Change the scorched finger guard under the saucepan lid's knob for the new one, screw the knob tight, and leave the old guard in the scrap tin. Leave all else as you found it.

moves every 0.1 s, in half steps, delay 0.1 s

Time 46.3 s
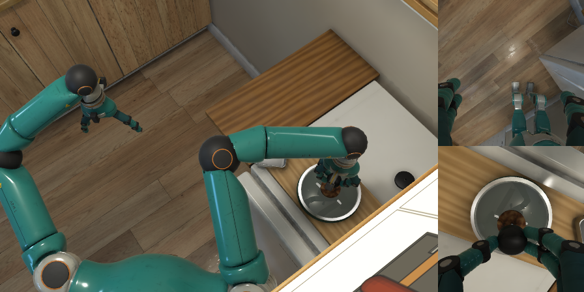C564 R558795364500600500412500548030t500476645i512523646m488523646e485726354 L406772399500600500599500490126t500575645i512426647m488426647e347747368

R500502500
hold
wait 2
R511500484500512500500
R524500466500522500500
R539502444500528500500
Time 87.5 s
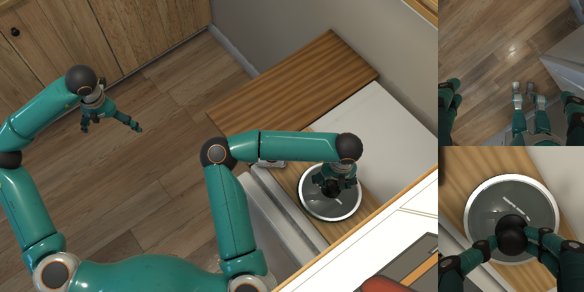C564 R558803363501600500600499492030t500476645i512524646m488524646e483749364 L406772399500600500599500490126t500575645i512426647m488426647e347747368

R503506501500618500500
R503506501500618500500e503528507
R502508499500618500500e505522507
R502508499501620502500e507522506
R502506499501620502500e507524506
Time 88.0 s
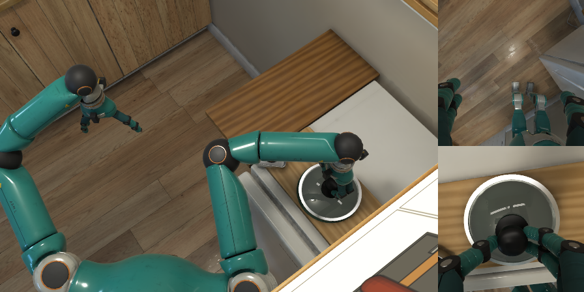C564 R558803364501600500540500408030t500476645i512524646m488524646e484756366 L406772399500600500599500490126t500575645i512426647m488426647e347747368

R502506499501618502500e503512503
R502506499500618500500e503504501
R502506499500618500500e499490498
R502506499500618500500e502496499
R500506500501610502500t500521492i500484495m500483494e501508502
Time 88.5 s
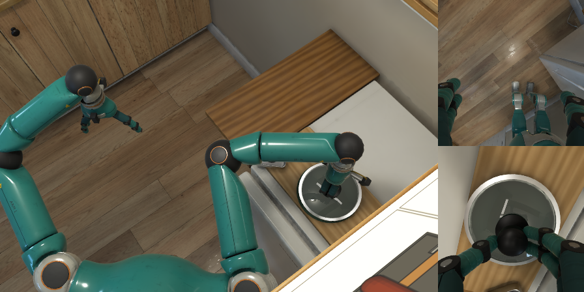C564 R558803364501600500437500422030t500476645i512524646m488524646e485758367 L406772399500600500599500490126t500575645i512426647m488426647e347748368

R500504500500570500500t500507498i500494499m500494499
R500502500500528500500t500499500i500501500m500501500
R500500500t500498500i500502500m500502500
R500498500500492500500t500497500i500503500m500503500
R498498501500450500500t500497500i500504500m500504500
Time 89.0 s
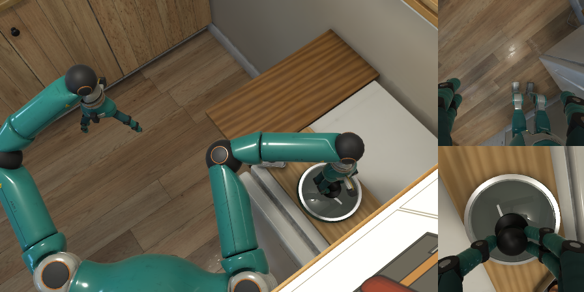C564 R558803364500600500406500466035t500474645i512526647m488526647e485759367 L406772399500600500599500490126t500575645i512426647m488426647e347747368

R498498501500406500500t500495500i500505500m500505500e496478495
R498500501500386500500e495474493
R500500500500382500500m500502500e495474493
R500502500500382500500e495474493
R500498500500382500500e494470492
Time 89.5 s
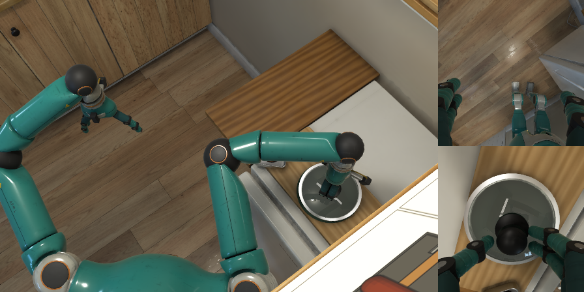C564 R558803364500600500458500409045t500468645i512531647m488531647e484755366 L406772399500600500599500490126t500575645i512426647m488426647e347747368

R500498500499382498500e494472492
R497502499500382500500e494476492
R498498501500382500500e498470490
R499502498500382500500e498470490
R499498498500382500500e499466487
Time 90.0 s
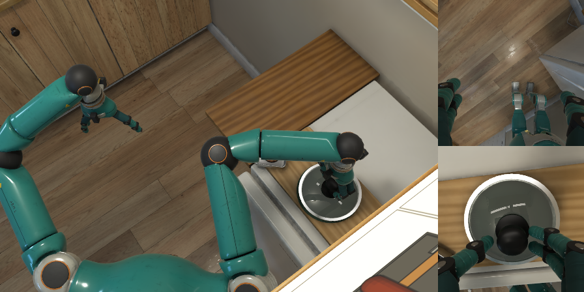C564 R558803364500600500561500421046t500468645i512531647m488531647e483747364 L406772399500600500599500490126t500575645i512426647m488426647e347747368

R499500498500384500500e499468487
R502500499500382500500e501468487
R502500499500382500500e503464486
R499502498499382498500e502464484
R499500498500382500500e503462481
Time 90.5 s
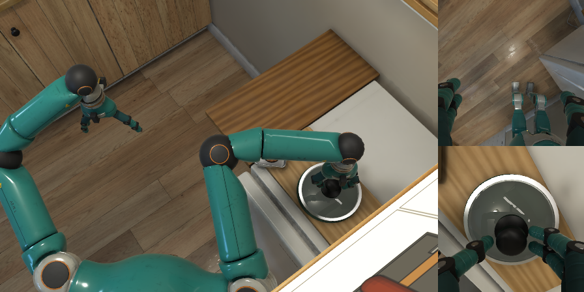C564 R558803363500600500598500517046t500468645i512531647m488531647e483738360 L406772399500600500599500490126t500575645i512426647m488426647e347747368

R499500498500382500500e507462482
R502498499500384500500e508460479
R502498499500384500500e512458477
R502502499500382500500e511468480
R503498501500384500500e506482489
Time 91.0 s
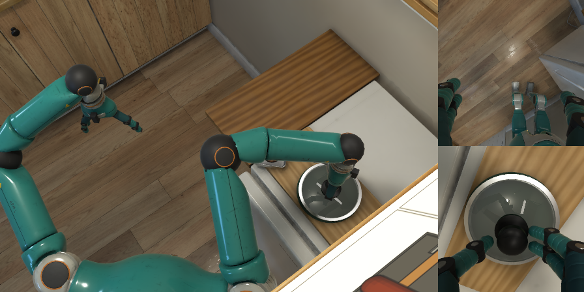C564 R558802363500600500531500595046t500468645i512531647m488531647e486727355 L406772399500600500599500490126t500575645i512426647m488426647e347747368

R500500500500386500500e500500500
R500500500500388500500e498500501
R500502500499388498500e498500501
R501500502500386500500e505486491
R501500502500386500500t500502500i500497500m500497500e514470481
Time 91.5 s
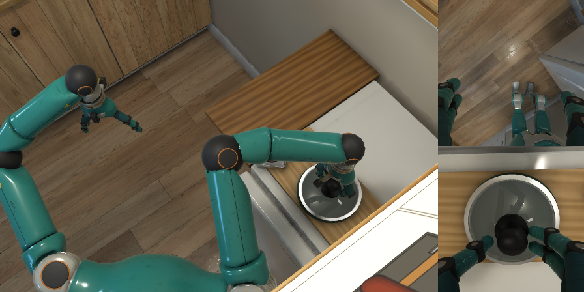C564 R558802363500600500432500574046t500468645i512531647m488531647e486725353 L406772399500600500599500490126t500575645i512426647m488426647e347747368

R501500502500422500500t500510500i500489500m500489500e509478485
R500500500500468500500t500504499i500496499m500496499e499498498
Rt500501500i500499500m500499500e495508504
Rt500502500i500498500m500498500
Rt500513497i500489498m500489498
